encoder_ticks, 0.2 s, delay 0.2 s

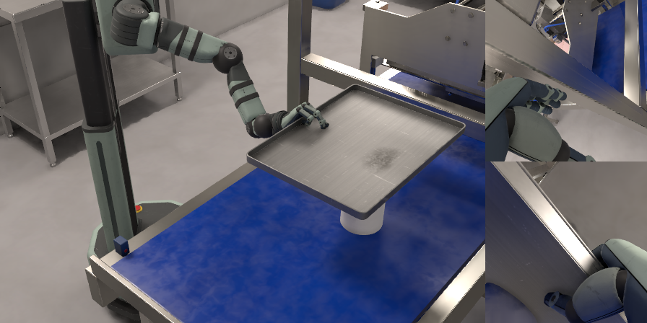R joints 73 1 -49 64 76 23 103, 591 -561 238, 70 -70 -13, 9 -9 99, 0, tips 13 27 103, 19 37 104, 5 38 103, -9 34 51. L joints 160 -2 62 73 73 -40 -17, 474 -7 512, 0 0 -100, -100 0 0, 81, tips 13 10 103, 18 -89 104, 3 -89 105, -11 -90 102. Torso joints 835. Camera 357 -1906 1096, 1 81 -58, 100 -4 -3
2876,2055,1491,2776,2915,2310,3225,0,13,27,103,19,37,104,5,38,103,-9,34,51,3866,2024,2756,2874,2876,1597,1850,81,13,10,103,18,-89,104,3,-89,105,-11,-90,102,835

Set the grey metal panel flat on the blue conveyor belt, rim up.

2918,2017,1440,2870,2869,2313,3267,0,16,52,92,13,23,95,4,29,97,-9,34,51,3868,2031,2760,2883,2877,1601,1853,81,13,10,103,18,-89,104,3,-89,105,-11,-90,102,835
